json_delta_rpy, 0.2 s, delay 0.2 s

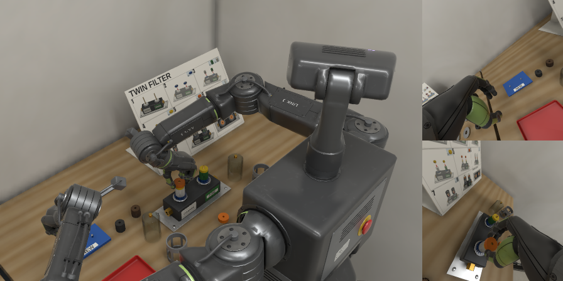R 463 -31 944, 0 0 -100, -11 -99 0, 25, tips 14 26 124, 24 66 125, 6 67 125, -10 42 56, -22 41 51. L 443 317 1023, 1 0 -100, -100 1 -1, 35, tips 15 -22 124, 24 -72 125, 7 -72 126, -10 -40 66, -21 -39 60. Base. Camera -261 610 1862, 53 -57 -62, -73 -69 1

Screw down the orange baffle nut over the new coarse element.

{"right": {"position": {"x": 0.1, "y": 0.9, "z": -0.1}, "rotation": {"roll": 0.2, "pitch": -0.2, "yaw": -23.2}, "grip": 0.11}}
